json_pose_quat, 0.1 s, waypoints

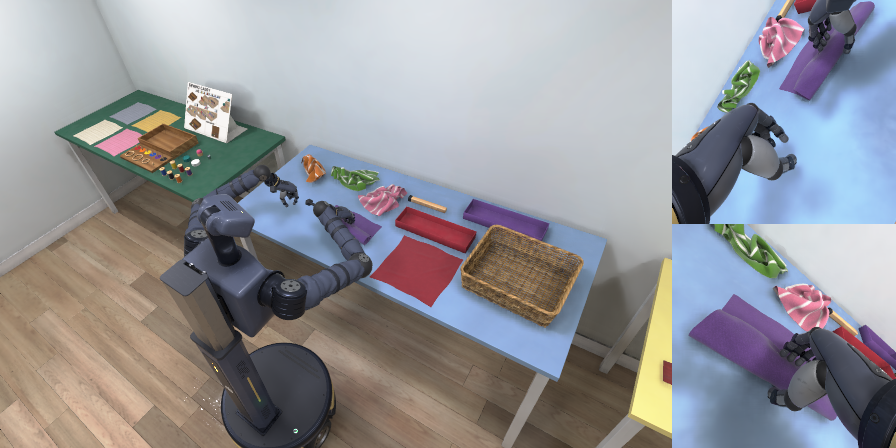R 629 0 38, 7 0 -100, 99 -9 7, 51, tips 15 15 124, 21 81 125, 4 81 125, -12 80 121, -27 82 109. L 570 249 103, -7 4 -100, -85 51 8, 10, tips 15 -29 124, 15 -65 125, 6 -43 74, -10 -40 66, -21 -39 59. Base. Camera -409 -896 1336, 54 49 -69, 59 -80 -10
{"right": {"position": [0.629, 0.000, 0.038], "rotation": [0.023, 0.739, 0.673, 0.026], "gripper": 0.051, "thumb": [0.015, 0.015, 0.124], "index": [0.021, 0.081, 0.125], "middle": [0.004, 0.081, 0.125], "ring": [-0.012, 0.080, 0.121], "little": [-0.027, 0.082, 0.109]}, "left": {"position": [0.570, 0.249, 0.103], "rotation": [0.021, 0.493, -0.869, -0.036], "gripper": 0.010, "thumb": [0.015, -0.029, 0.124], "index": [0.015, -0.065, 0.125], "middle": [0.006, -0.043, 0.074], "ring": [-0.010, -0.040, 0.066], "little": [-0.021, -0.039, 0.059]}, "base": [0.000, 0.000, 0.000]}

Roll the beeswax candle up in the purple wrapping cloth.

{"right": {"position": [0.628, -0.001, 0.022], "rotation": [0.023, 0.739, 0.673, 0.019], "gripper": 0.050, "thumb": [0.015, 0.014, 0.124], "index": [0.021, 0.080, 0.126], "middle": [0.004, 0.079, 0.125], "ring": [-0.012, 0.079, 0.121]}, "left": {"position": [0.571, 0.249, 0.102], "rotation": [0.022, 0.492, -0.869, -0.037], "index": [0.014, -0.065, 0.125], "little": [-0.021, -0.039, 0.060]}}
